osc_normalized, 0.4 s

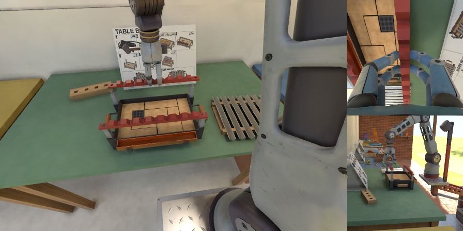R 777 191 180, -1 1 -100, 100 0 -1, 16, tips 18 -17 145, 18 15 145, -18 16 145, -18 -17 145. Base. Camera 308 179 503, 65 -9 -76, -14 -99 0

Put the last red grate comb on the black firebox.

[-0.012, 0.068, -0.030, 0.000, 0.000, 0.000, 0.98, 0.000, 0.000, 0.000, 0.000, 0.000, 0.000, 0.000, 0.000, 0.000, 0.000, 0.000, 0.000, 0.000, 0.000, 0.000]
